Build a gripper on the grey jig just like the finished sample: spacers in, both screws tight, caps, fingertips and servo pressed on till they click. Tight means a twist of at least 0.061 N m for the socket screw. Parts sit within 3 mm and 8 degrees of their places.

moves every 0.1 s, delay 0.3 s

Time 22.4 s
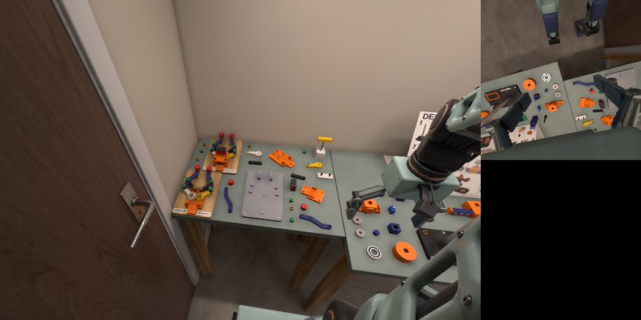C547 R585623319500600500401500513138e544500263

B522529500
B519526500
B517523500
B514520500
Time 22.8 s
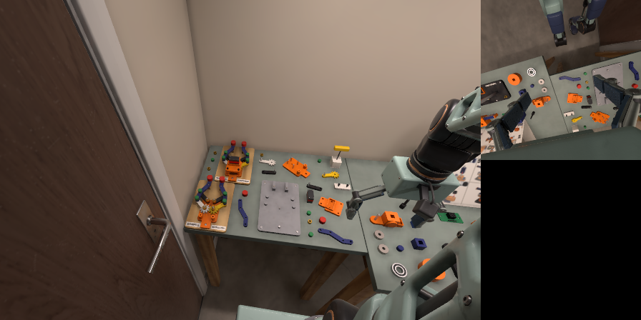C547 R585623319500600500401500513138e546500262

B511515500
B508511499
B506507500
hold
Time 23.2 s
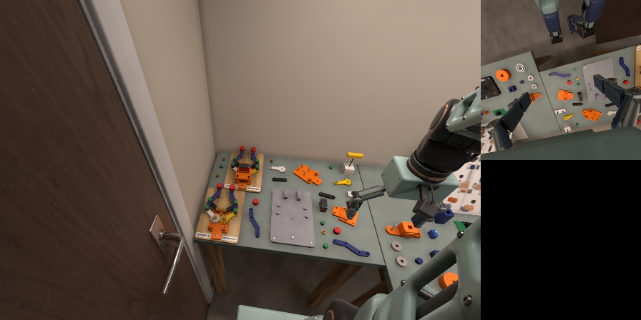C547 R585623319500600500401500513138e546500262

hold
hold
hold
hold
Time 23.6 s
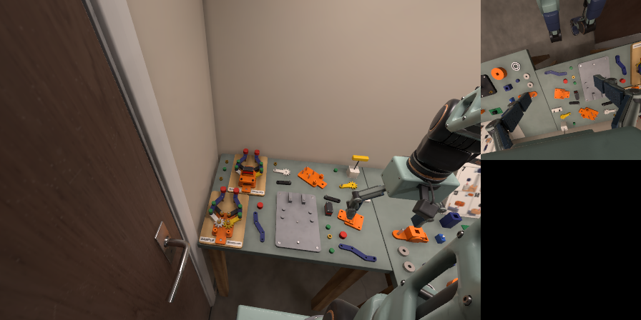C547 R585623319500600500401500513138e546500262

R499502507500497500497
R498505515500494500491
R496508525500491500500
R495509532500488500492
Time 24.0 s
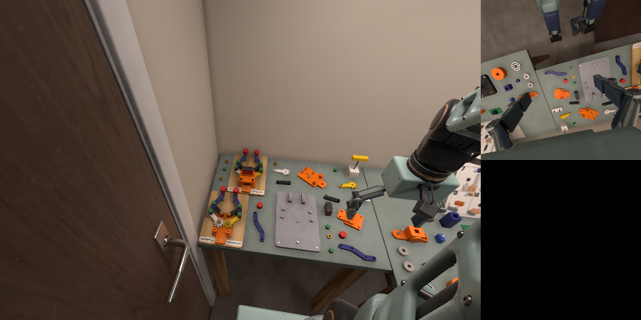C547 R585623319500600500401500513138e546500262

R493510538500486500500
R493512541500485500490
R493512542501484500500
R493512541501484500490
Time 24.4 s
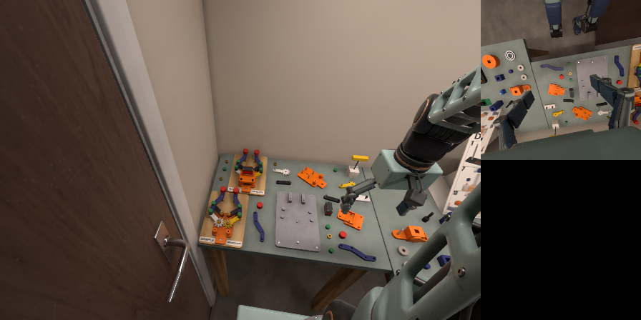C547 R584626327500600500400500502128e549501270

R493512542501484500500
R493513541501485500490
R493512541501485500500
R493512541501485500493
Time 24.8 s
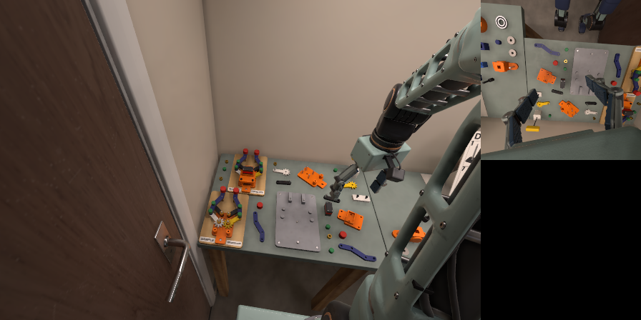C547 R580631347500600499403499476108e553506285

R493515541501487500500
R494517540501489500497
R495519539501490500500
R496521538501491499496
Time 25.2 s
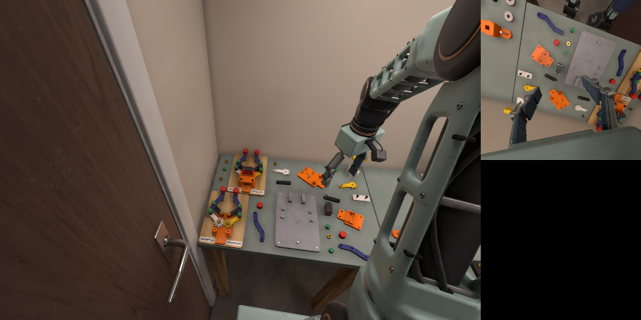C547 R577637366500600499411499454094e556514299

R496522538501491499500
R496522538501491500500
R497525533502492500500
R498529526502494500500
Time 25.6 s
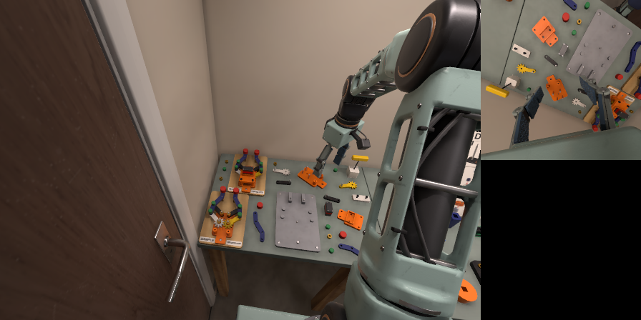C547 R575644380500600499418499442089e558525313

R499530517
R500528507501499500503
R500521501
R500515500
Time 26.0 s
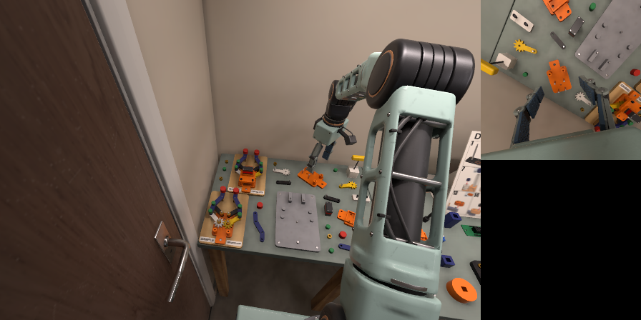C547 R573656397500600499427499431086e560539325

R500508500500500500495
hold
hold
hold
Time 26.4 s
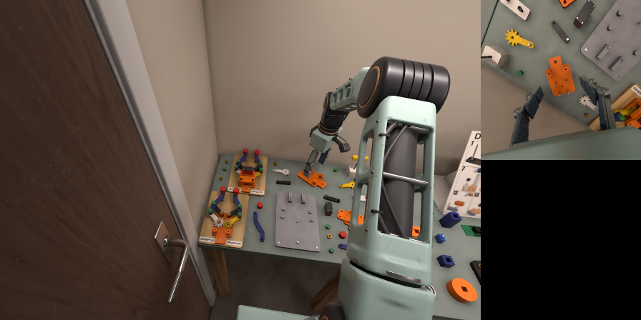C547 R572665399500600500428499431089e560545328

hold
hold
R500503500
R500506500
R500509501
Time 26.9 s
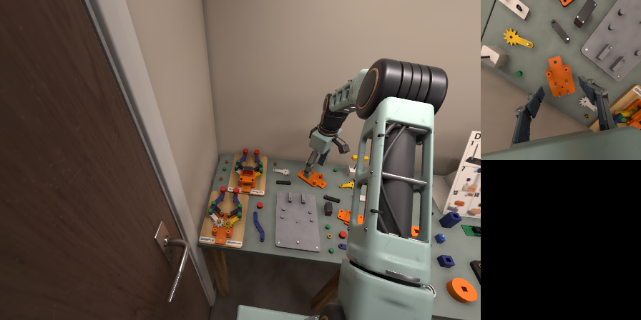C547 R572667399500600499428499430084e561546329

R500512501501500499500
R500514500
R500514499
R500513500
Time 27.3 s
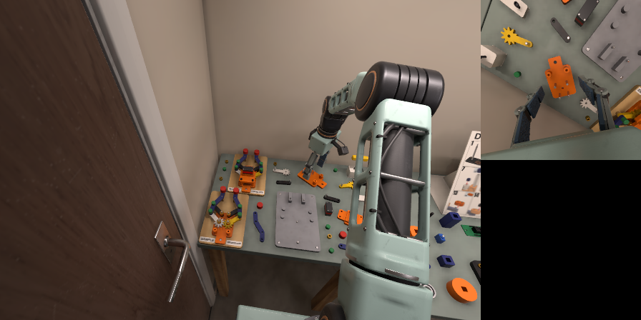C547 R572670399500600500428500431084e561547329

R500512500
R500508500
R500505501
hold
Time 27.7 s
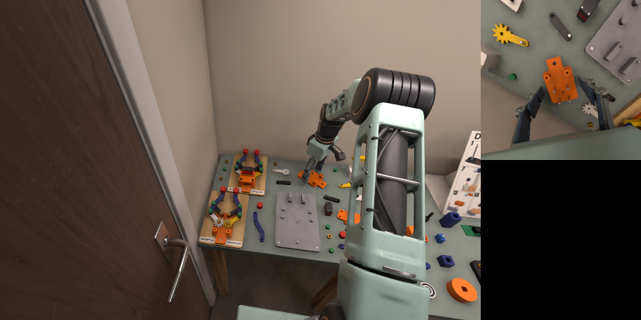C547 R572676399500600500428500431084e561550331

R500501500
hold
hold
hold
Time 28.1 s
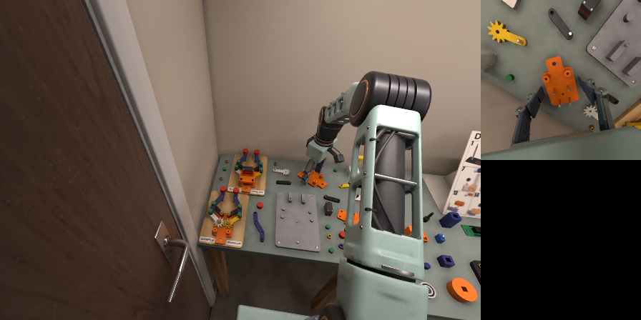C547 R572678399500600500428501431084e561552332

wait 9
R500500500500501500475
hold
hold
hold
hold
hold
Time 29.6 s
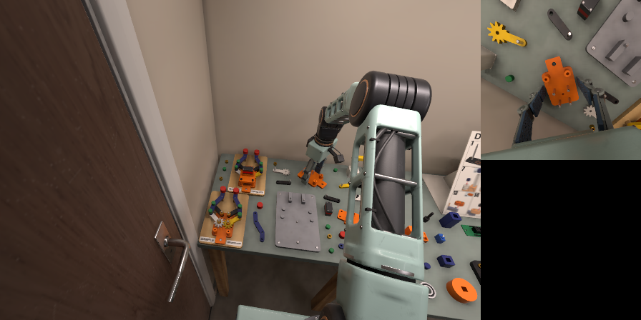C547 R572678399500600500427501431071e561552332

R500500500500499500492
hold
hold
hold
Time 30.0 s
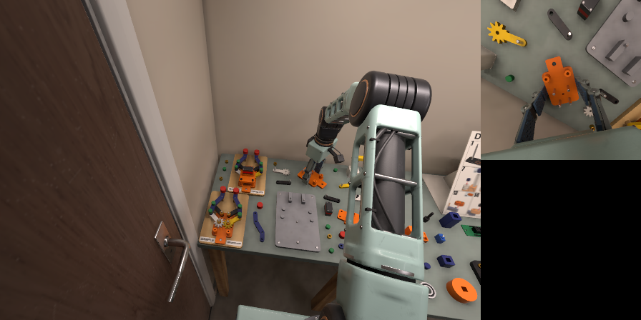C547 R572678399500600500428501431067e561552332

R500494500
R500487500
R500478500
R500472499500501501500
R497470492499504501500
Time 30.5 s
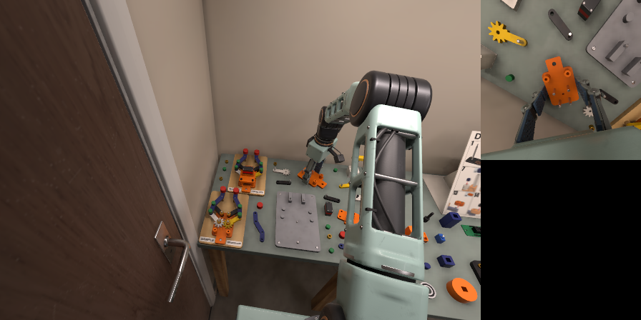C547 R572677399500600500428501430067e561551331

R493473484499508500500
R489484475499511500500
R486494469499514500500
R486500467499515500500
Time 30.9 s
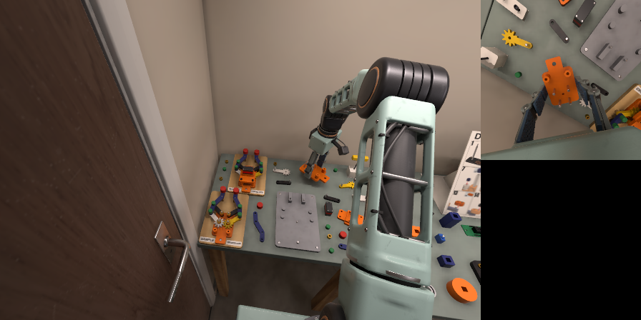C547 R572666398500600500426500433067e560544327

R486501466500515500500
R486501465500515500500
R486500466499516500500
R486500466499516500500
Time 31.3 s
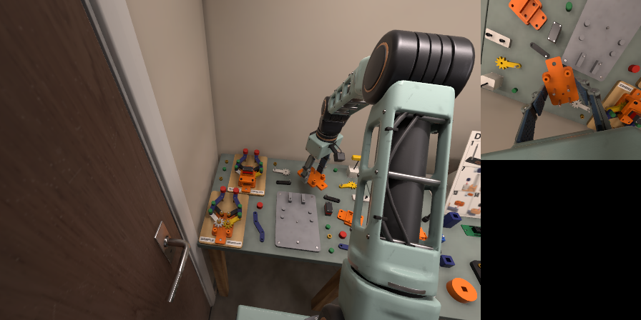C547 R567662385500600500414500449067e555533321

R485500466499515501500
R485500465499515501500
R485500466499515500500
R485501467499515500500
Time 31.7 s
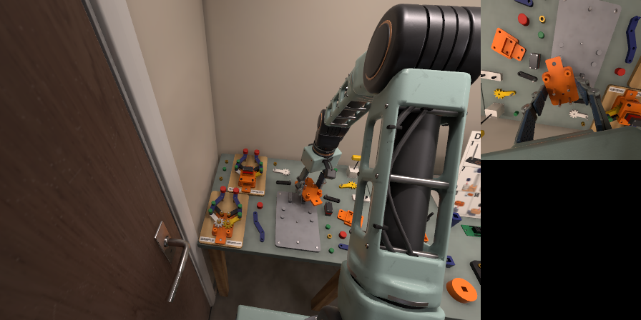C547 R561662372500600501405500468067e550524314

R486502467499515500500
R486506468499515500500
R487510471500513500500
R492516482500508500500
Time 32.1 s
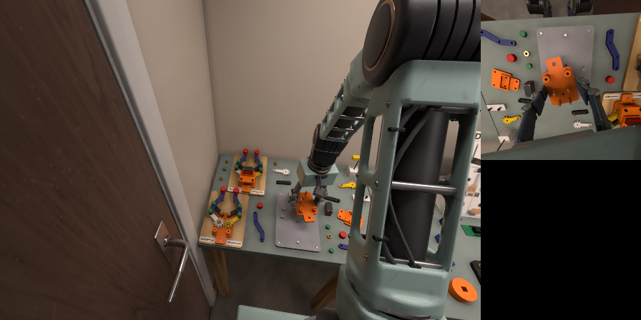C547 R554662355500600500400500493067e545518308

R497520492
R500518498
R500513500
R500506500500500500500
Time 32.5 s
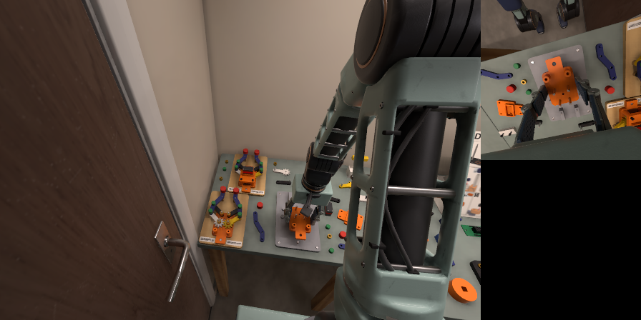C546 R549667343500600501401500512067e542517307

hold
hold
hold
hold
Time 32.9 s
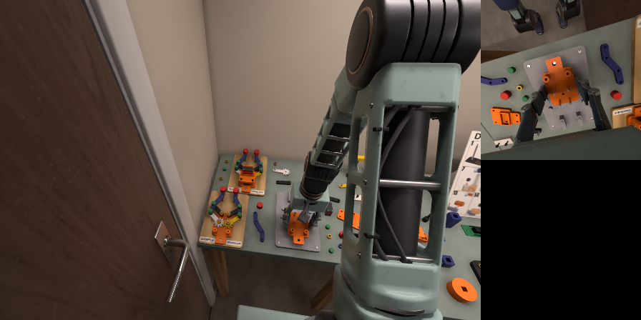C547 R549673343500600500401500512067e542521311

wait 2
R500501500
R500502499
R499503499
R499503500
R500502500
R500502500
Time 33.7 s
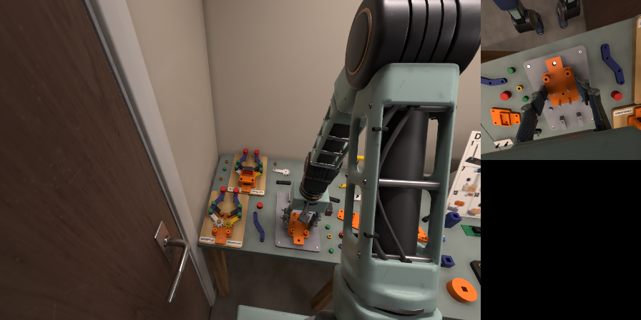C547 R549673343500600500401500512067e542521312

R500502500
R500502500
hold
R500501499
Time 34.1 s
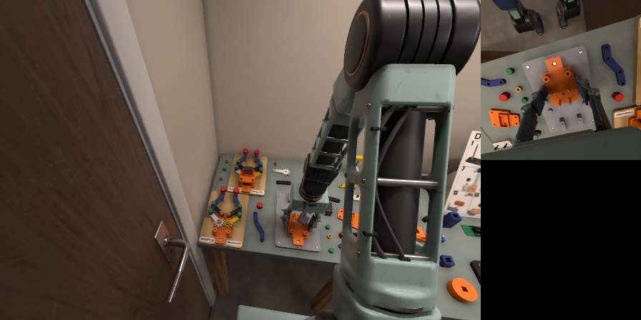C547 R549674342500600500401500512067e543522312

hold
hold
R500501500500500500514
R500500500500500500511
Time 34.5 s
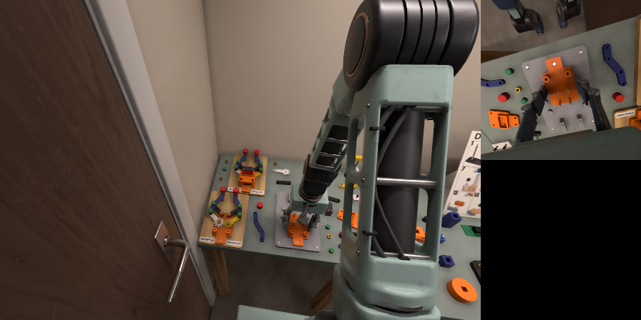C547 R549675342500600500401500512067e543522313

R500500500
hold
hold
hold
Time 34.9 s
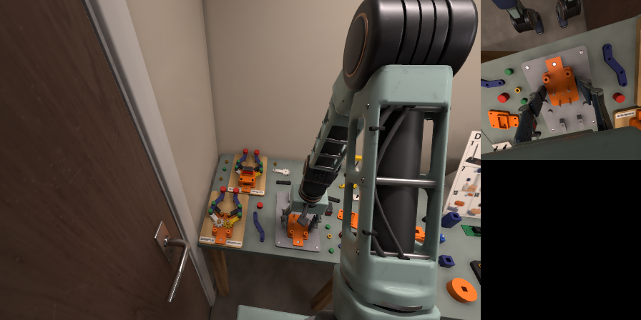C547 R549675342500600500401500512075e543522313

R500493500
R500485500
R500477500
R501473500500499500497
R506473505500494500500
